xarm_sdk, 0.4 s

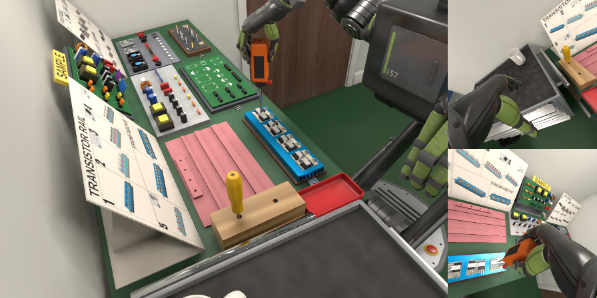R 388 -231 1023, 0 -1 -100, 79 -61 0, 36, tips 16 21 124, 22 72 125, 4 71 125, -12 70 121, -27 67 109. L 457 289 1124, 0 0 -100, -100 0 0, 96, tips 15 12 123, 21 -106 124, 4 -106 125, -13 -107 122, -28 -104 102. Base. Camera 814 425 1431, -30 -67 -68, -87 49 -10
right.set_servo_cartesian([388.2, -230.5, 1023.2, 179.9, 0.4, 52.4])
right.set_gripper_position(315)
right.move_thumb(15.8, 20.6, 124.2)
right.move_index(22.1, 71.5, 125.3)
right.move_middle(4.3, 70.9, 125.1)
right.move_ring(-12.3, 69.5, 121.3)
right.move_little(-27.1, 67.2, 109.0)
left.set_servo_cartesian([457.2, 288.6, 1124.1, 179.9, -0.1, -90.0])
left.set_gripper_position(850)
left.move_thumb(15.0, 12.0, 123.1)
left.move_index(21.1, -105.6, 124.2)
left.move_middle(4.0, -106.2, 125.3)
left.move_ring(-12.6, -106.9, 121.5)
left.move_little(-28.1, -104.4, 102.2)
base.move(0.0, 0.0, 0.0)

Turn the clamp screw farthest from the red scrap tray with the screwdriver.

right.set_servo_cartesian([387.6, -229.3, 1015.8, 180.1, 0.7, 52.4])
right.set_gripper_position(182)
right.move_thumb(17.6, 60.8, 108.3)
right.move_index(20.6, 47.1, 117.3)
right.move_middle(4.1, 58.4, 120.9)
right.move_ring(-11.7, 63.8, 119.6)
right.move_little(-27.0, 67.1, 109.0)
left.set_servo_cartesian([457.1, 288.8, 1124.0, 179.9, -0.1, -90.0])
